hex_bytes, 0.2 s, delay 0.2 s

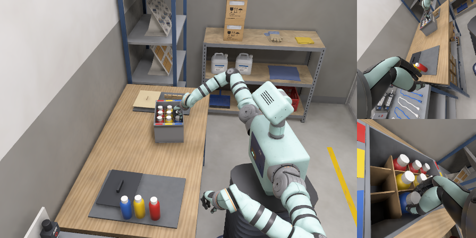R -18 1177 1588, 1 100 -1, -65 2 76, 33, tips 13 16 104, 18 62 106, 3 62 105. L 109 966 730, -5 100 3, 60 6 -80, 12, tips 12 -27 105, 17 -52 105, 4 -51 106. Base. Camera 1307, -1 60 80, 100 1 0

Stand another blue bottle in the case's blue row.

7FF7F96728008008009C1800800800800800800800800800800800800800800800DAB800800800800800800800800800800800800
